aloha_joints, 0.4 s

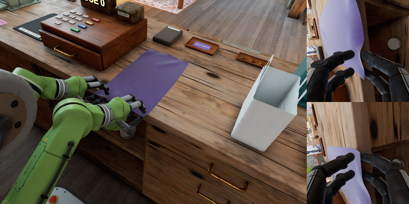R joints -9 -60 44 128 142 69 2, 423 -214 914, 82 -15 -56, -55 10 -83, 9, tips 18 -13 146, 18 12 146, -18 13 146, -18 -14 146. L joints -55 -35 46 110 -5 -92 61, 421 -60 914, 78 -21 -59, -57 16 -81, 11, tips 18 13 147, 18 -14 146, -18 -14 146, -18 14 146. Torso joints 644. Camera 51 -458 1414, 63 32 -71, 51 -86 7
[-0.955, -0.614, 0.809, 1.917, -0.086, -1.599, 1.069, 0.09, 0.018, 0.013, 0.147, 0.018, -0.014, 0.146, -0.018, -0.014, 0.146, -0.018, 0.014, 0.146, -0.157, -1.045, 0.765, 2.232, 2.478, 1.207, 0.039, 0.07, 0.018, -0.013, 0.146, 0.018, 0.012, 0.146, -0.018, 0.013, 0.146, -0.018, -0.014, 0.146, 0.644]

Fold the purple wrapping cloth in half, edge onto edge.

[-0.962, -0.623, 0.803, 1.923, -0.094, -1.592, 1.077, 0.00, 0.018, 0.005, 0.147, 0.018, -0.006, 0.147, -0.018, -0.008, 0.146, -0.018, 0.007, 0.146, -0.164, -1.050, 0.753, 2.236, 2.474, 1.193, 0.056, 0.00, 0.018, -0.006, 0.146, 0.018, 0.006, 0.146, -0.018, 0.006, 0.146, -0.018, -0.007, 0.146, 0.644]
